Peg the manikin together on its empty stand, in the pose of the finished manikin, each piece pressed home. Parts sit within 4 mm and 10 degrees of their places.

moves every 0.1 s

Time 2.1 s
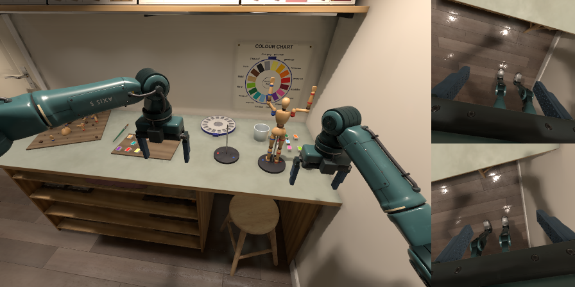C536 R569608346499600499599500485110e588581279 L462590356500600500599500485110e402537308 E508536

hold
E503510
E510535
E520568
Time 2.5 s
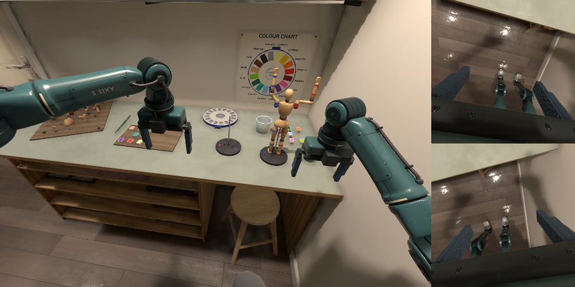C538 R570607345499600499599500484110e589581278 L464589357500600500599500484110e403536310 E509539

E527596
E530606
E527595
E519566
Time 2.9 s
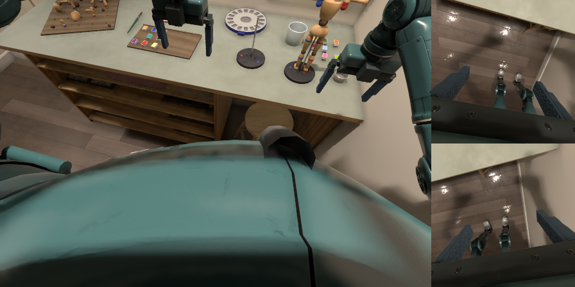C564 R584599342499600499596500472110e595572273 L480580367500600500596500472110e414528328 E516564

hold
hold
hold
hold
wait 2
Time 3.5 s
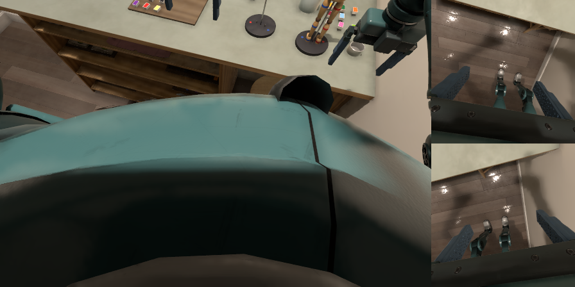C569 R587598342499600499595500470110e595571273 L483579369500600500595500470110e417527331 E517569

E501499
E514488
E541465
E575436
E604411
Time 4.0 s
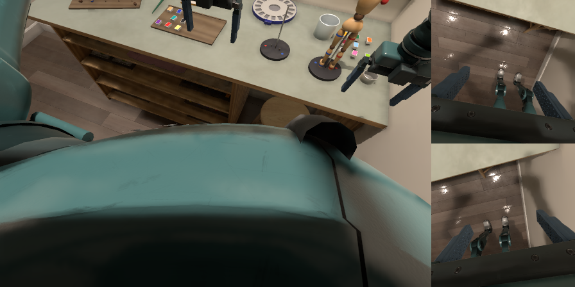C562 R600599326499600499590500457110e599572257 L501581367500600500591500458110e430528339 E525562

E618398
E614402
E591422
E556452
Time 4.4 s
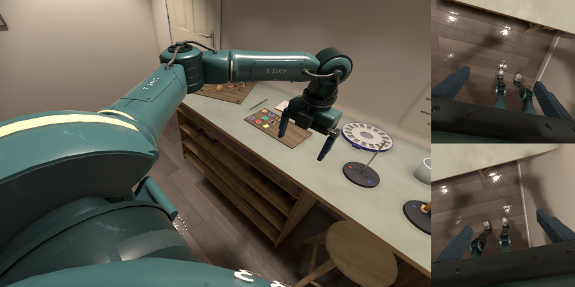C541 R629606269499600500565500424110e600579206 L556588347500600500565500424110e479535351 E549541

hold
hold
hold
hold
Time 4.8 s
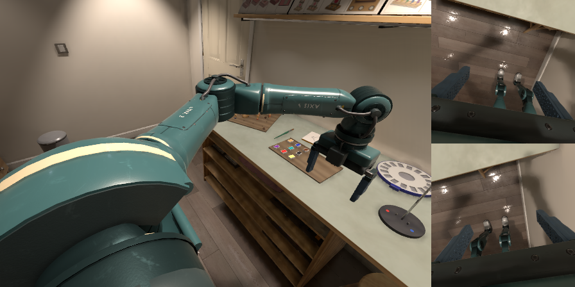C534 R633609248499600500553500415110e595582190 L572591336500600500553500415110e497538350 E557534

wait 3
B500501500
B501502500
B501504500
B502506500
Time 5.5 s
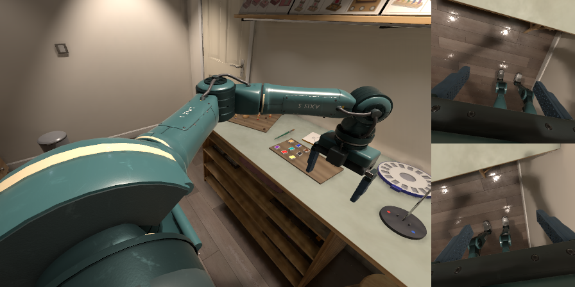C534 R633609248499600500553500415110e595582190 L572591336500600500553500415110e497538350 E557534

B502507500
B502508500
B503510500
B504512500
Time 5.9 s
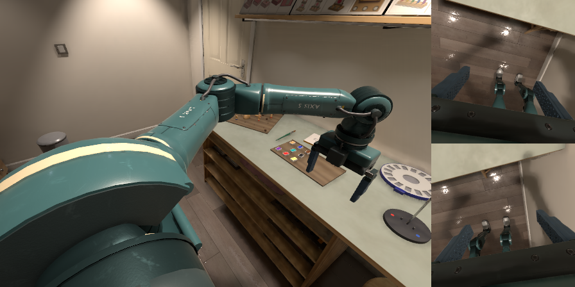C534 R633609248499600500553500415110e595582190 L572591336500600500553500415110e497538351 E557534

B504513500
B504515500
B504516500
B505518500
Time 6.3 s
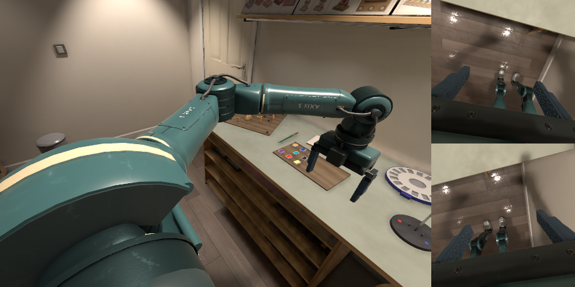C534 R633609248499600500553500415110e596582189 L572591336500600500553500415110e497538349 E557534

B506519499
B506520499
B506522500
B506523500
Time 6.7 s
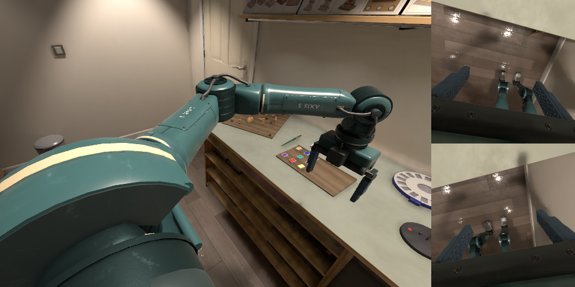C534 R633609248499600500553500415110e596582189 L572591336500600500553500415110e497538349 E557534

B507525500
B508526500
B508527500
B508528500
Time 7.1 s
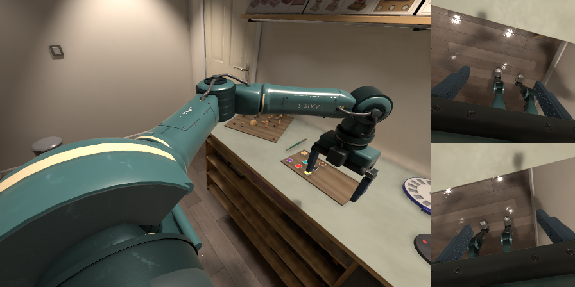C534 R633609248499600500553500415110e596582188 L572591336500600500553500415110e497538349 E557534

B508529500
B509530499
B509531499
B510533500
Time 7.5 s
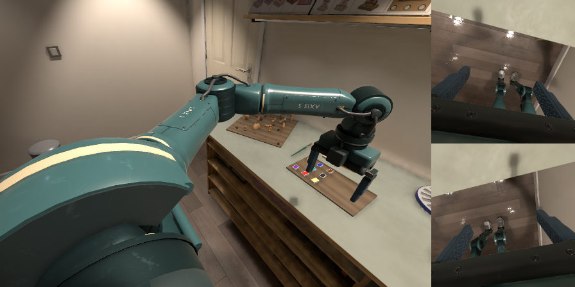C534 R633609248499600500553500415110e596582188 L572591336500600500553500415110e497538349 E557534

B510534500
B510535500
B510535499
B510536500
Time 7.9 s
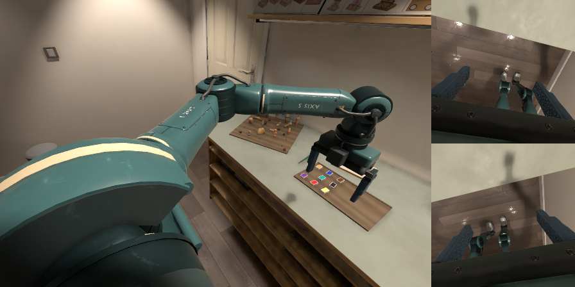C534 R633609248499600500553500415110e596582188 L572591336500600500553500415110e497538348 E557534

B511537500
B511538500
B511539499
B511539499
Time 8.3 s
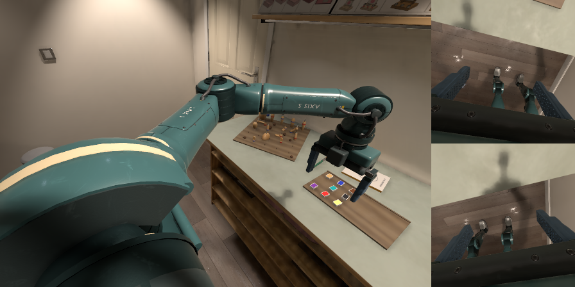C534 R633609248499600500553500415110e596582188 L572591336500600500553500415110e497538348 E557534

B511540500
B512540500
B512541500
B512541499
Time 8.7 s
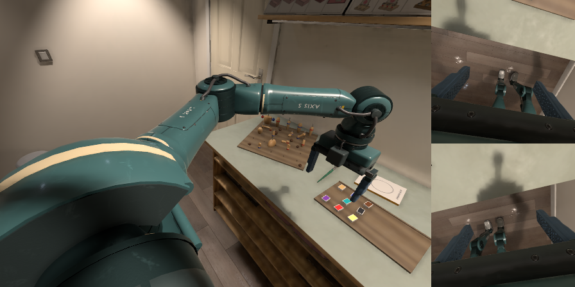C534 R633609248499600500553500415110e596582188 L572591336500600500553500415110e497538348 E557534

B512542499
B512542500
B512542500
B512542500
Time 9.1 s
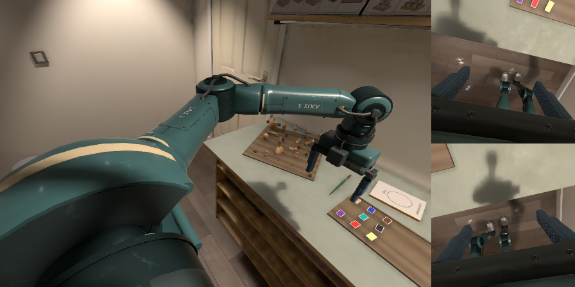C534 R633609248499600500553500415110e596582188 L572591336500600500553500415110e497538348 E557534

B512542499
B512543500
B513543500
B513543500
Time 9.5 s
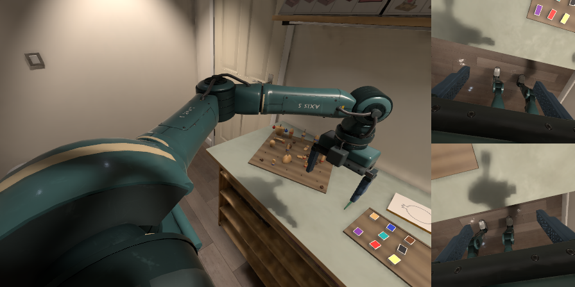C534 R633609248499600500553500415110e596582188 L572591336500600500553500415110e497538348 E557534

B512543499
B512542499
B512542500
B512542500
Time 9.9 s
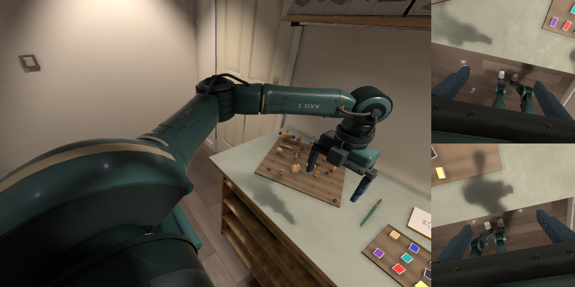C534 R633609248499600500553500415110e596582188 L572591336500600500553500415110e497538348 E557534

B512542500
B512541499
B512541499
B512540499
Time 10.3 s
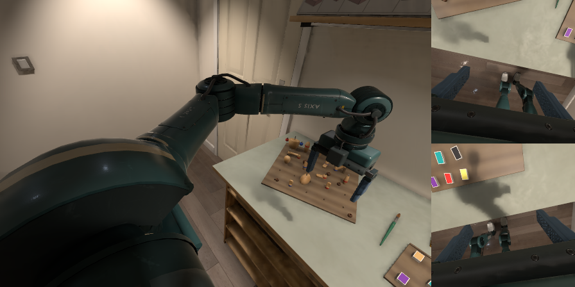C534 R633609248499600500553500415110e596582188 L572591336500600500553500415110e497538348 E557534

B511540500
B511539500
B511539500
B511538500
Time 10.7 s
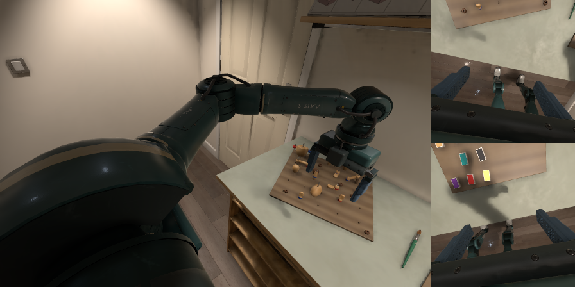C534 R633609248499600500553500415110e596582188 L572591336500600500553500415110e497538348 E557534

B511537500
B511536499
B510535499
B510535500
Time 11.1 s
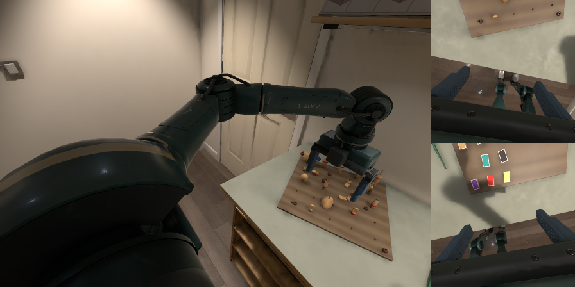C534 R633609248499600500553500415110e596582188 L572591336500600500553500415110e497538348 E557534

B509534500
B509533500
B509531500
B509530500
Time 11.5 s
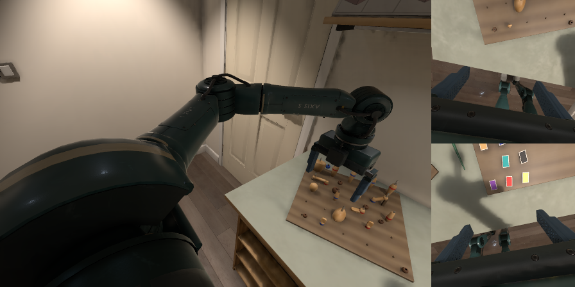C534 R633609248499600500553500415110e596582188 L572591336500600500553500415110e497538349 E557534

B509529499
B508528499
B508527500
B507526500
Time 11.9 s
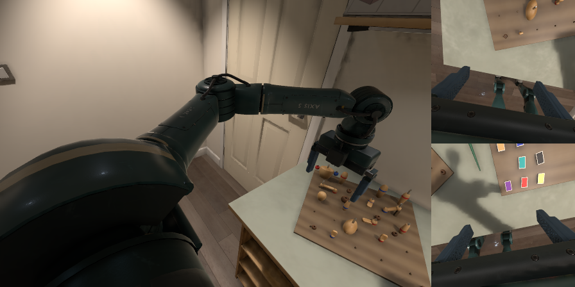C534 R633609248499600500553500415110e596582189 L572591336500600500553500415110e497538349 E557534

B507524500
B507523500
B506522500
B506521500
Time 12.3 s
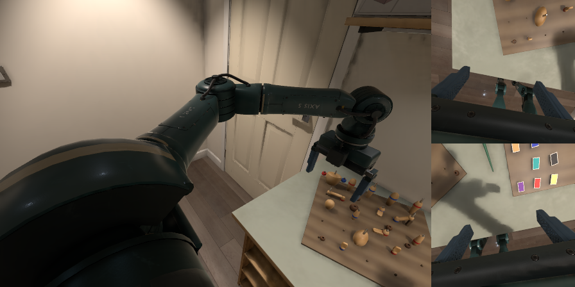C534 R633609248499600500553500415110e596582189 L572591336500600500553500415110e497538349 E557534

B505519500
B505517500
B505516499
B505515499
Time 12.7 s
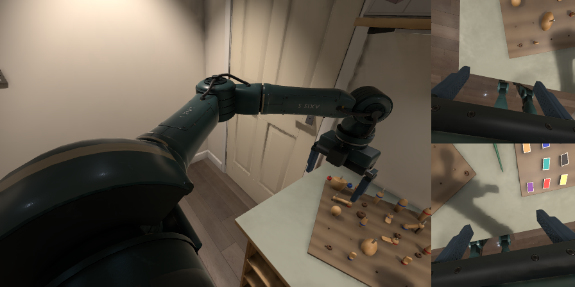C534 R633609248499600500553500415110e596582189 L572591336500600500553500415110e497538350 E557534

B504513500
B503511500
B502510500
B502509500
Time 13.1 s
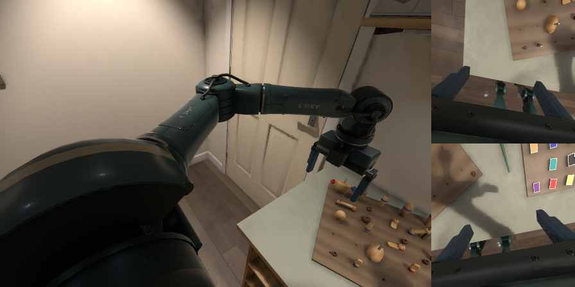C534 R633609248499600500553500415110e595582190 L572591336500600500553500415110e497538350 E557534

B502507500
B502505500
B501504500
hold
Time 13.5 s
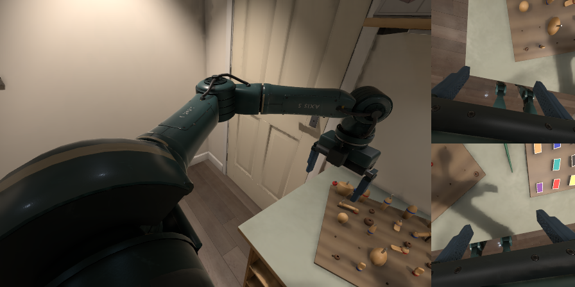C534 R633609248499600500553500415110e595582190 L572591336500600500553500415110e497538350 E557534

hold
hold
hold
hold
hold
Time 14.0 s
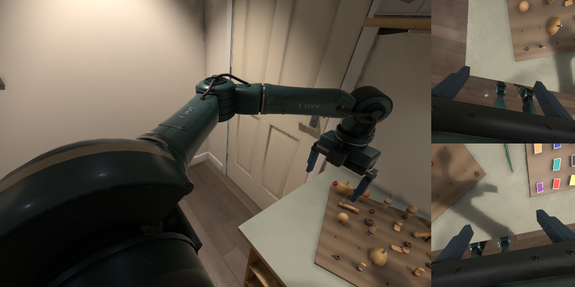C534 R633609248499600500553500415110e595582190 L572591336500600500553500415110e497538350 E557534

E497500
E479502
E450506
E415510
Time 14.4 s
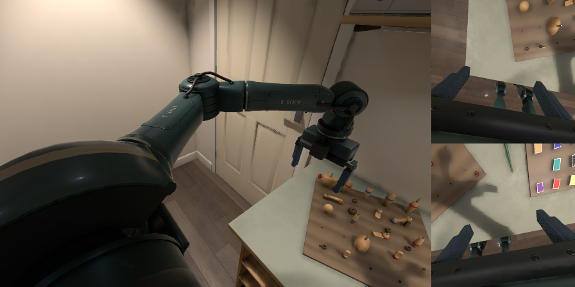C535 R630609264499600500562500422110e599582201 L559590344500600500562500422110e483538350 E551535

E384514
E365516
E359517
E368516
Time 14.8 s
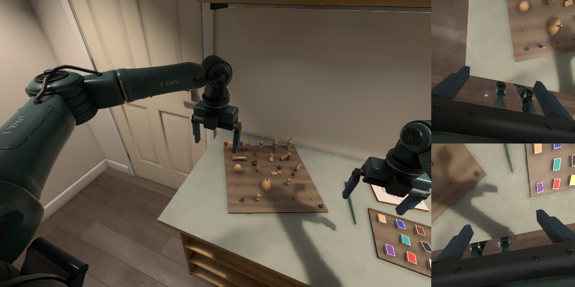C538 R598607322499600499591500459110e599581253 L498589361500600500591500460110e428536331 E523538

E391513
E424509
hold
hold
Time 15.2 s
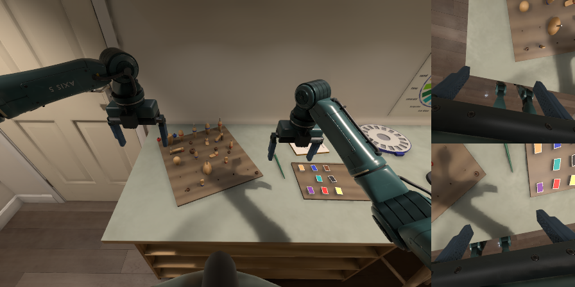C541 R553606355500600499600500498110e581580291 L446588352500600500600500498110e393535297 E501541

hold
hold
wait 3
B502502500
B507507500
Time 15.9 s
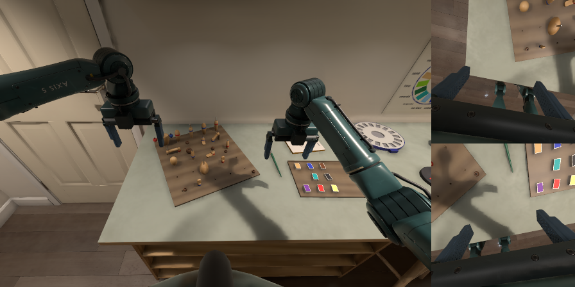C541 R551606356500600499600500499110e580580292 L444588351500600500600500499110e392535296 E500541

B515515500
B522523500
B528529500
B530532501
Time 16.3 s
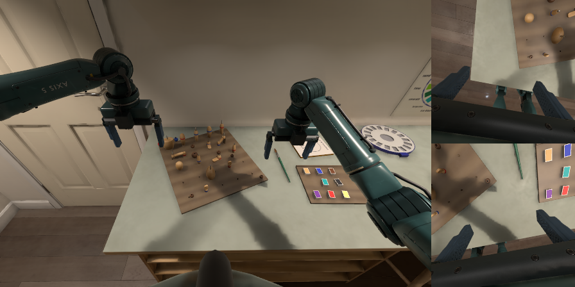C541 R551606356499600499600501499110e578580294 L444588351500600500600500499110e390535297 E500541

B531533501
B530531500
B526527500
B521521500
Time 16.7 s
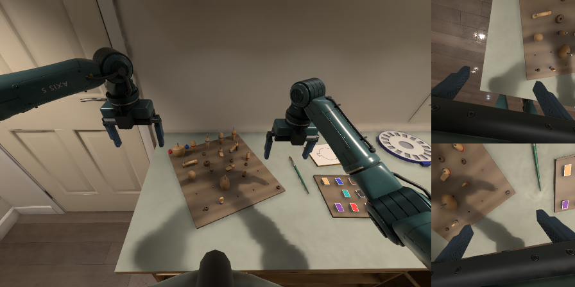C541 R552606356500600499600500499110e581579292 L445588351500600500600500499110e392535295 E500541

B513514500
hold
hold
hold
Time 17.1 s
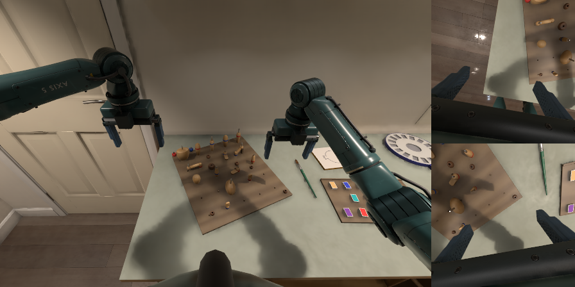C541 R552606356500600499600500499110e581579292 L445588351500600500600500499110e392535295 E500541

hold
hold
hold
hold
hold
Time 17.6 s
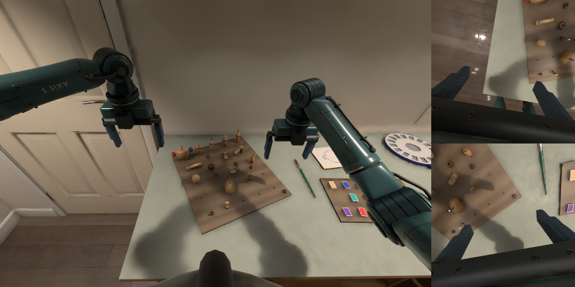C541 R551606356500600499600500499110e580580292 L444588351500600500600500499110e392535296 E500541

L502500500500500499500
L508501500500499497500
L517502499499497493500
L526502499498496490500e504503502
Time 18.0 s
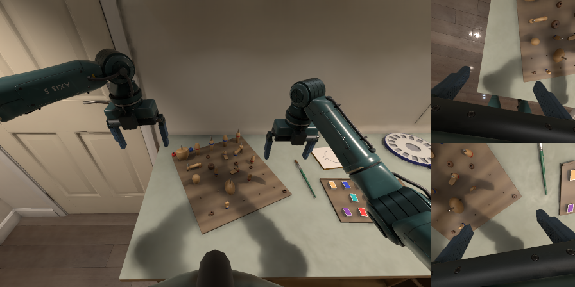C541 R552606356500600499600500499110e580580292 L449588351507600499600493502110e392536296 E500541

L534501499497495486500e506502504
L543499498496493483500e507504505
L551496497495490479500e507507505
L558492496493488476500e509508506
